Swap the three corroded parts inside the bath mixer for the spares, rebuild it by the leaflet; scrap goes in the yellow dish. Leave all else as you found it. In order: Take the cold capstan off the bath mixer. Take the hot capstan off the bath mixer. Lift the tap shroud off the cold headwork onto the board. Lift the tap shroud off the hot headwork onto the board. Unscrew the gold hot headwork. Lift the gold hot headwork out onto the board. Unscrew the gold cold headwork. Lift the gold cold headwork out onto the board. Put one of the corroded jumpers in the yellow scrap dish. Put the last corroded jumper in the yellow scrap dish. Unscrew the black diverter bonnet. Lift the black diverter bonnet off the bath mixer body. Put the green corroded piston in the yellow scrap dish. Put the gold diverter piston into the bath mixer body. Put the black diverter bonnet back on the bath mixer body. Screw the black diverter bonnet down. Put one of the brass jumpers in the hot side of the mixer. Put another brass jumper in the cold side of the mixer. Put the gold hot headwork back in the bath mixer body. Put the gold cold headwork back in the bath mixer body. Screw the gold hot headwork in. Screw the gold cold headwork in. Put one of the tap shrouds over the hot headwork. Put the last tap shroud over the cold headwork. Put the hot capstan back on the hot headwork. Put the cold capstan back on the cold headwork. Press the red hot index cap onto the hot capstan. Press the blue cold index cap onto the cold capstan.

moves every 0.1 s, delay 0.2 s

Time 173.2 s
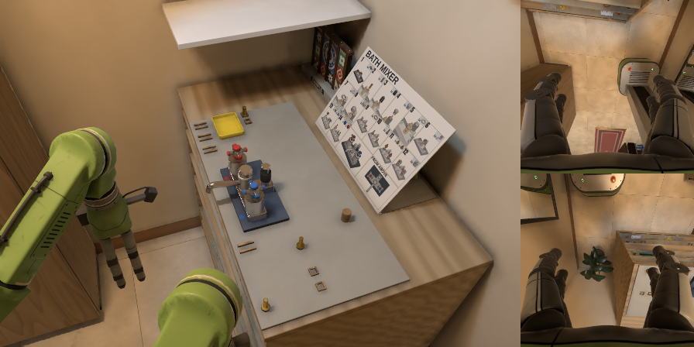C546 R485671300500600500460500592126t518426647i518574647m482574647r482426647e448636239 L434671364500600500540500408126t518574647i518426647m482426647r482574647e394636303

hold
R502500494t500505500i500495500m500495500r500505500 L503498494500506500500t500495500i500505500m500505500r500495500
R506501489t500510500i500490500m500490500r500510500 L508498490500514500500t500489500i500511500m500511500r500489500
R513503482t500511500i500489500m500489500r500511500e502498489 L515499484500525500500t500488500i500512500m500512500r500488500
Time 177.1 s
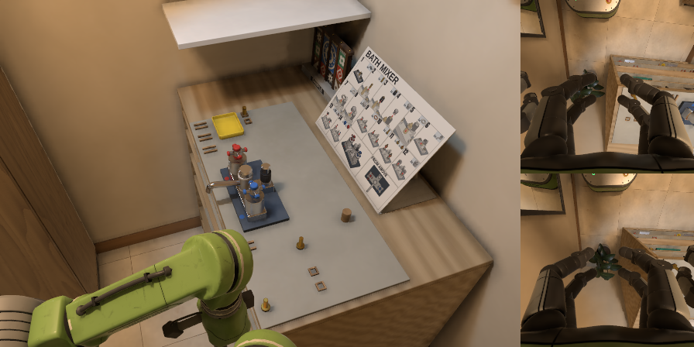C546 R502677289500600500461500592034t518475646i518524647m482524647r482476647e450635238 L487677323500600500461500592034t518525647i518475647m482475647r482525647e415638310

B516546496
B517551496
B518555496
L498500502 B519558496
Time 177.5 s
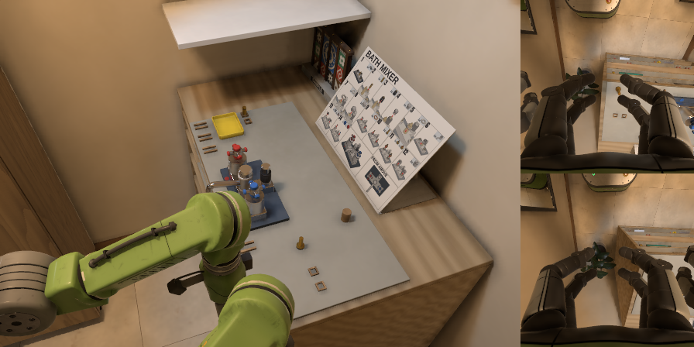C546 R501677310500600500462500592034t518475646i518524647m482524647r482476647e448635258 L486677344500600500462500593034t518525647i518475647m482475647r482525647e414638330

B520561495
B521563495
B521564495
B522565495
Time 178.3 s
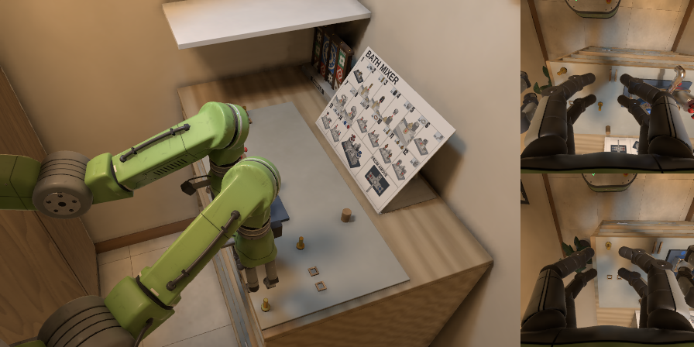C546 R498677363500600500464500593034t518475646i518524647m482524647r482476647e444635312 L485677399500600500465500594034t518525647i518475647m482475647r482525647e412638385

B520560495
B519558495
B517554496
B517551496
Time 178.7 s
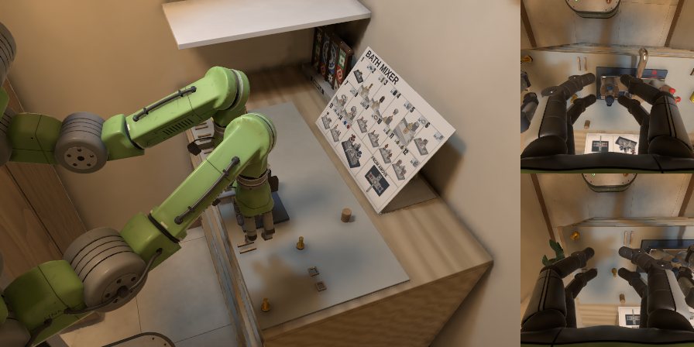C546 R497677387500600500466500594034t518475646i518524647m482524647r482476647e443635339 L484677422500600500466500594034t518525647i518475647m482475647r482525647e412638412

B515546496
B514541497
B512536498
B510530498
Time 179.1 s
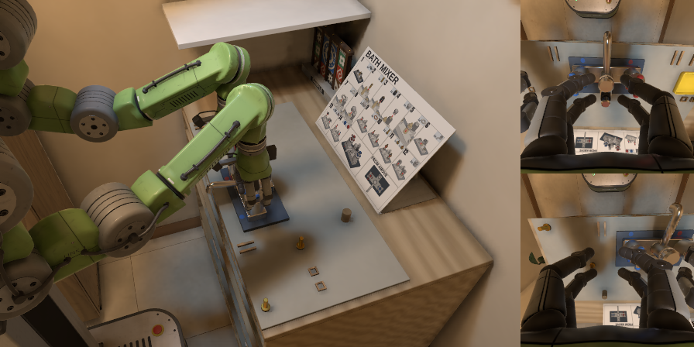C546 R497677407500600500467500594034t518475646i518524647m482524647r482476647e442635359 L485677443500600500467500594034t518525647i518475647m482475647r482525647e412638433

B508524498
B506518498
B503512499
hold
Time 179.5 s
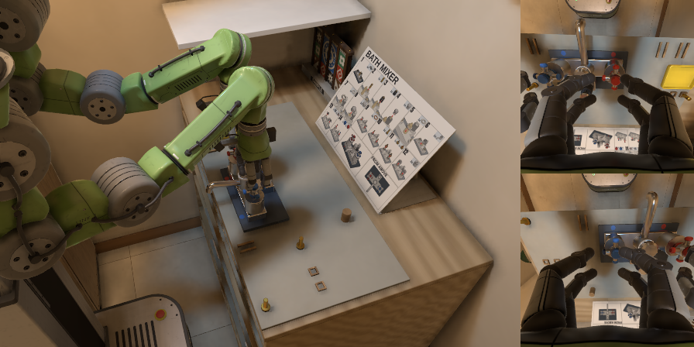C546 R497677420500600499467500595034t518475646i518524647m482524647r482476647e441635370 L485677455500600500468500595034t518525647i518475647m482475647r482525647e412638444

hold
hold
hold
hold
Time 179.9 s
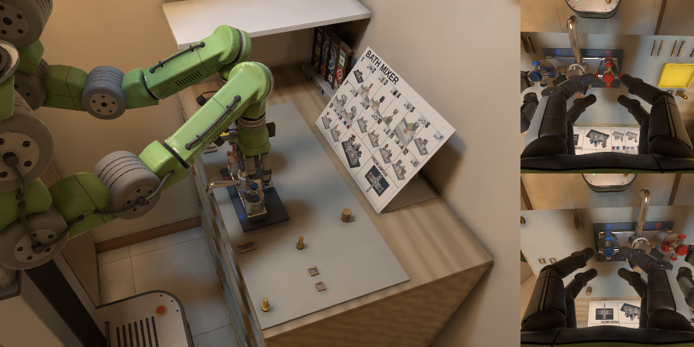C546 R497677421500600500468500595034t518475646i518524647m482524647r482476647e441635371 L484677457500600500468500595034t518525647i518475647m482475647r482525647e412638446

hold
hold
hold
hold
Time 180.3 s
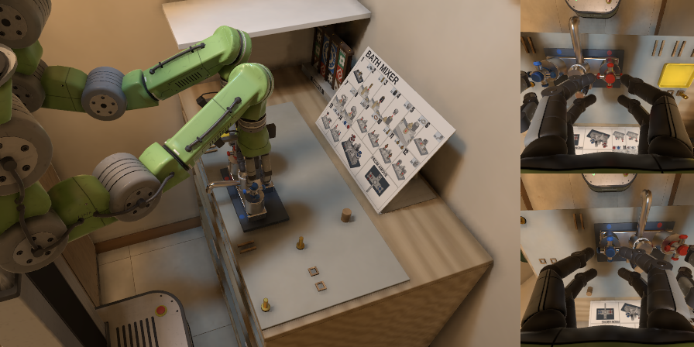C546 R497677421500600500467500595034t518475646i518524647m482524647r482476647e441635372 L485677456500600500468500595034t518525647i518475647m482475647r482525647e412638446

hold
hold
hold
hold
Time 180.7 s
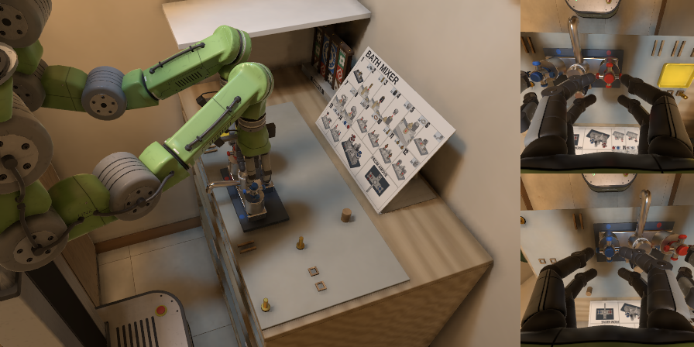C546 R497677421500600500467500595034t518475646i518524647m482524647r482476647e441635372 L485677456500600500468500595034t518525647i518475647m482475647r482525647e412638446

hold
hold
hold
R499502500 L498502500
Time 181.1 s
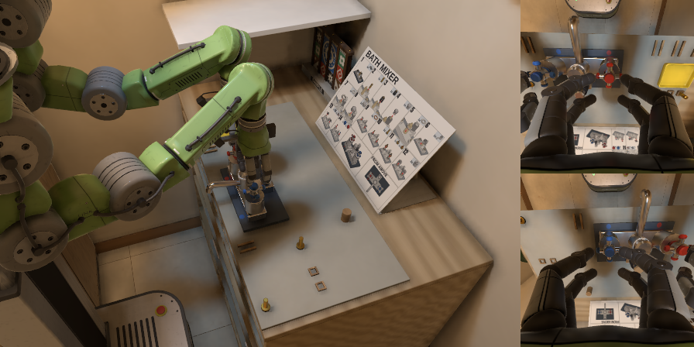C546 R497677421500600500468500595034t518475646i518524647m482524647r482476647e441635372 L485677457500600500468500595034t518525647i518475647m482475647r482525647e412638446

R498505501 L498505501
R499509502 L499510502e499502501
R499512503 L500513502
R500513502 L500513502
R500511501 L500511502
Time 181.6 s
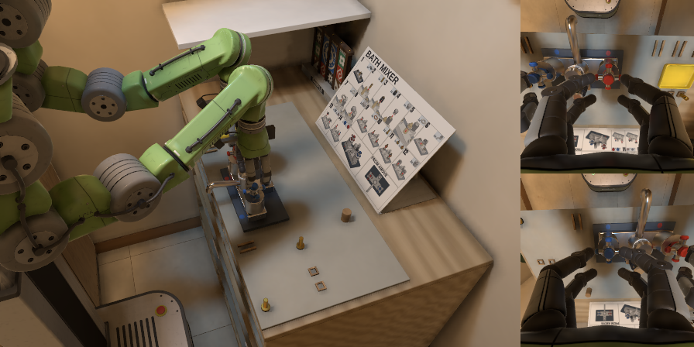C546 R497680422500600500468500595034t518475646i518524647m482524647r482476647e441638372 L485680457500600500468500595034t518525647i518475647m482475647r482525647e411639446

R500506500 L500507501
R500503500 L500503500
hold
R499500499
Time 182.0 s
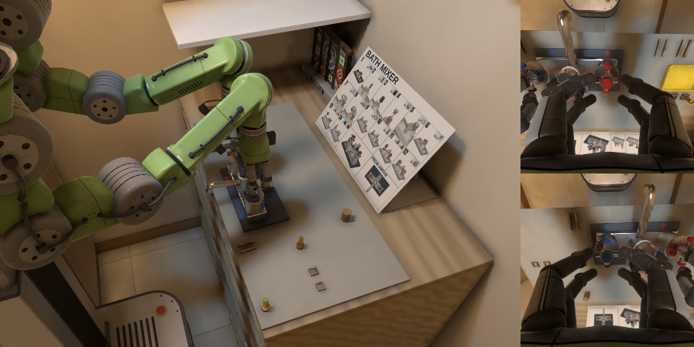C546 R497684423500600500468500595034t518475646i518524647m482524647r482476647e442639372 L485685458500600500468500595034t518525647i518475647m482475647r482525647e411641446

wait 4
R499500499 L499500499
hold
R499500500 L499500499
R499500500
hold
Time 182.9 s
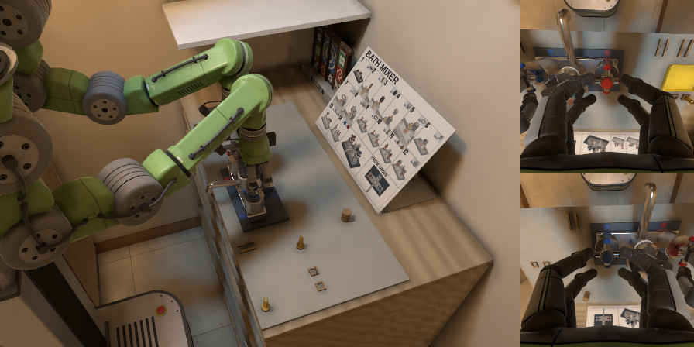C546 R497685423500600500468500595034t518475646i518524647m482524647r482476647e442640372 L485685458500600500468500595034t518525647i518475647m482475647r482525647e411641446

hold
R499504499500499500500 L499505499
R499510499 L499511499
R499516499500499500500 L499516499500499500500
R499519499t500503500i500497500m500497500r500503500 L499518499t500497500i500503500m500503500r500497500
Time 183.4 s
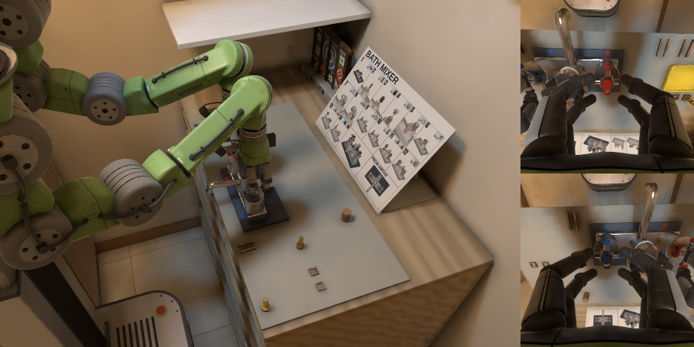C546 R497687423500600500467500594034t518475646i518524647m482524647r482476647e441641372 L485687458500600500468500595034t518525647i518475647m482475647r482525647e411642446

R499515499501499500500t500508500i500491500m500491500r500509500 L499515499t500492500i500509500m500509500r500491500
R499508499t500512500i500487500m500487500r500513500 L499508499t500488500i500512500m500512500r500488500
Rt500512500i500489500m500489500r500511500 Lt500488500i500512500m500512500r500488500
Rt500509497i500486495m500486495r500514495 L499500499t500490497i500514495m500514495r500486495
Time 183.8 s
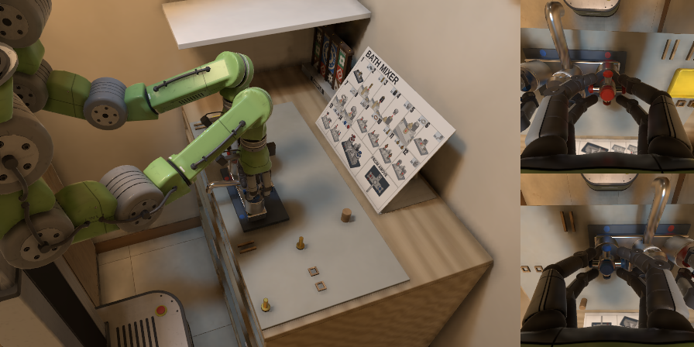C546 R497694423500600500465500594019t518482647i518517647m482517647r482483647e441644371 L485694458499600500467500594020t518518647i518482647m482482647r482518647e410645446

Rt500501500i500498500m500498500r500503500 Lt500499500i500502500m500502500r500498500
Rt500506498i500489496m500491497r500511496 Lt500495498i500507497m500507497r500493497
Rt500514494i500480490m500481491r500521490 Lt500488495i500515493m500516493r500484493
Rt500522489i500469482m500470483r500532482 Lt500480490i500527485m500527485r500472485
Rt500518491i500473485m500474485r500528484 Lt500479489i500529484m500529484r500470483
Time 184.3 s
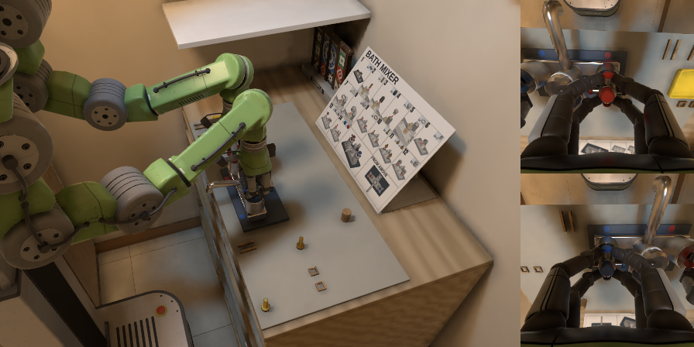C546 R497694423500600500466500594006t518489646i518511646m482510646r482489647e441644371 L485694458500600500467500594006t518511646i518489646m482489646r482511646e410646446

Rt500516492i500476487m500477487r500525486 Lt500481490i500527485m500527485r500472485
Rt500514493i500478489m500479489r500523488 Lt500482491i500526486m500526486r500474486
Rt500513494i500480490m500481490r500521489 Li500525487m500525487r500475486
Rt500512494i500480491m500481491r500520490 L499497499t500483492i500524488r500475487
R498497500i500481491m500482491 L499496499m500524488r500476487
Rt500512495r500519491 Lt500484492i500523488m500523488r500476488
Rm500483492 Lr500477488
Ri500482492 Lt500485493i500521489m500521489r500478489
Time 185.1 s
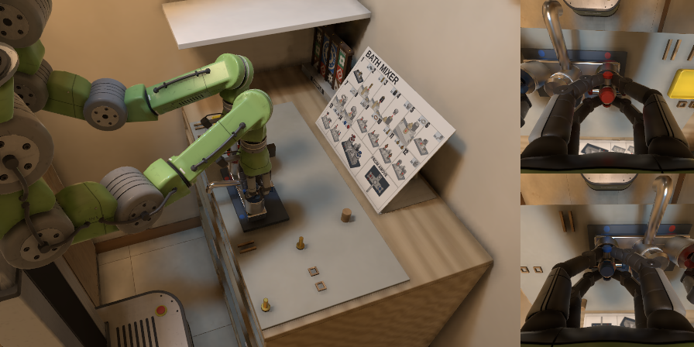C546 R497694423500600500466500594005t518489646i518510646m482510646r482489646e441644371 L485694458499600500467500594004t518510646i518490646m482490646r482510646e410646446

Lt500486493i500520490m500521490r500479489
R499497499t500511495i500484493m500485493r500518492 L499496499m500520490r500480490
R499495499t500510495r500517492 L499495499i500519491m500519491
R499491499i500485493m500486494r500516493 L499490499
R499484499500500499500t500509496 L499483499
R499474498i500486494m500486494r500515493 L500474500
R499466495m500487494 L500466502t500488494i500519491r500481491
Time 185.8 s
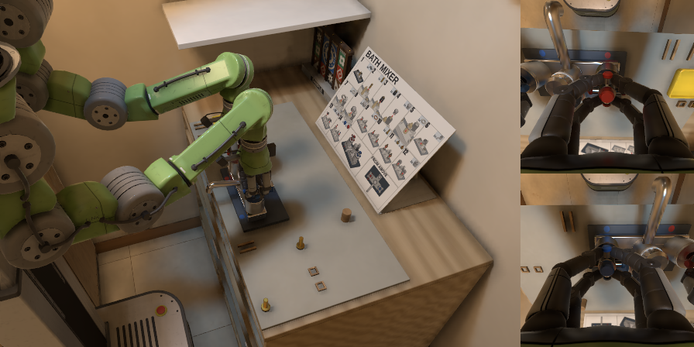C546 R497692423499600500466500594006t518489646i518511646m482510647r482489647e441644371 L485692458499600500467500594005t518510646i518490646m482489646r482510646e410644446

R499469488i500487494r500514494 L500469507
R502471481 L504470514t500487494
R504478472 L507476523
R504488463499501501500 L509488531
